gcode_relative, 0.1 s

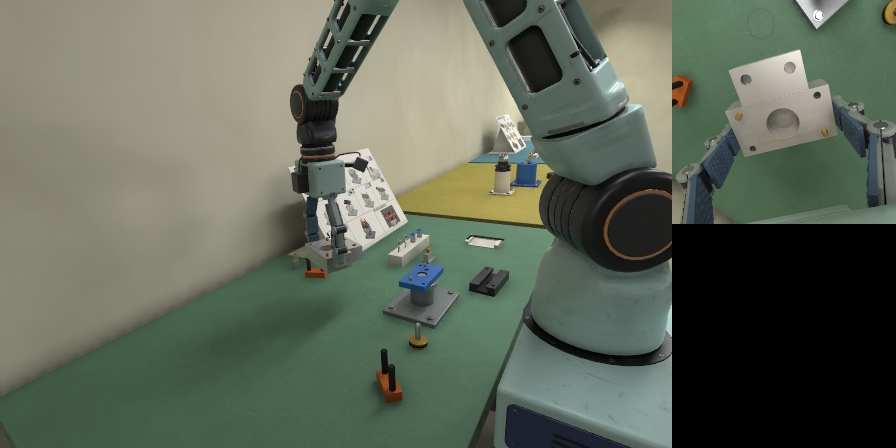R 468 -31 136, 1 1 -100, -90 43 -1, 99. Base. Camera 36 484 400, 59 -75 -30, -80 -59 -8

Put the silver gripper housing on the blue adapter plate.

G91 G1 X-22.4 Y-17.7 Z0.7 A0.2 B-0.1 C-10.1 S89.6
